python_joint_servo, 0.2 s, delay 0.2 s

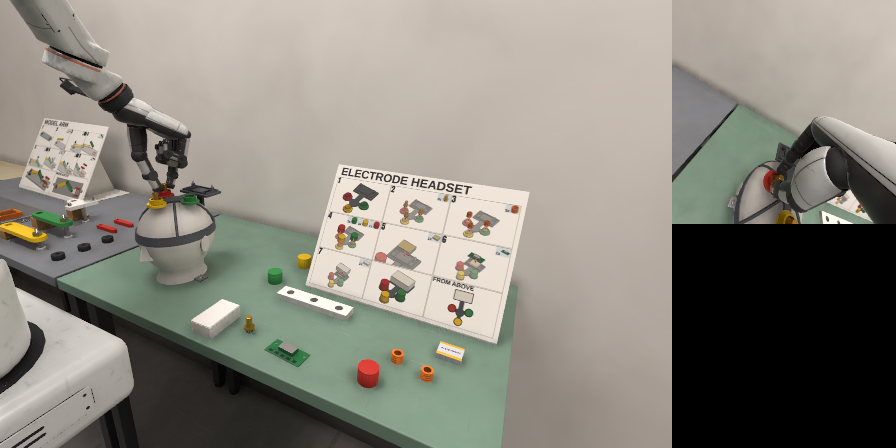R joints -38 9 119 -63 41 77, 550 270 981, 2 -1 -100, 98 -17 2, 2, tips 21 49 177, 23 81 179, 9 64 89, -14 60 80, -31 59 72. Torso joints 531. Base. Camera -18 -454 1210, 84 41 -36, 45 -89 4
arm.servo_j([-0.663, 0.164, 2.076, -1.098, 0.723, 1.338])
arm.gripper.move(0.002)
arm.move_thumb(0.021, 0.049, 0.177)
arm.move_index(0.023, 0.081, 0.179)
arm.move_middle(0.009, 0.064, 0.089)
arm.move_ring(-0.014, 0.060, 0.080)
arm.move_little(-0.031, 0.059, 0.072)
torso.move(0.531)
base.move(0.000, 0.000, 0.000)

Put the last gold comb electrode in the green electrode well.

arm.gripper.move(0.010)
arm.move_thumb(0.021, 0.043, 0.176)
arm.move_index(0.022, 0.089, 0.178)
arm.move_middle(0.009, 0.061, 0.098)
arm.move_ring(-0.014, 0.057, 0.086)
arm.move_little(-0.031, 0.057, 0.078)
